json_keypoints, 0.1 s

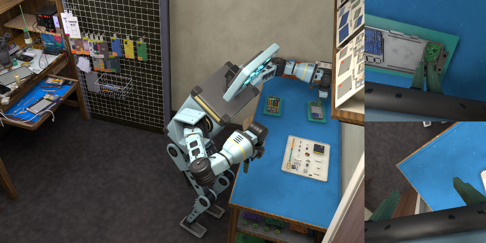R 389 -212 1057, 0 0 -100, 0 100 0, 110. L 413 678 887, 0 0 -100, -41 91 0, 7. Base. Camera 850 -1358 2329, -47 60 -65, 79 61 0
{"right": {"points": [388.8, -212.3, 1176.7, 388.9, -277.2, 1056.7, 388.9, -147.2, 1056.8]}, "left": {"points": [413.0, 678.6, 1006.9, 407.2, 690.7, 886.9, 418.4, 666.2, 886.9]}, "base": [0.0, 0.0, 0.000]}

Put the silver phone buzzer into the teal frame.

{"right": {"points": [388.7, -212.4, 1176.7, 388.9, -277.4, 1056.7, 388.8, -147.4, 1056.8]}, "left": {"points": [413.7, 679.1, 1003.1, 408.0, 691.3, 883.1, 419.2, 666.7, 883.1]}, "base": [-0.1, 0.0, 0.000]}
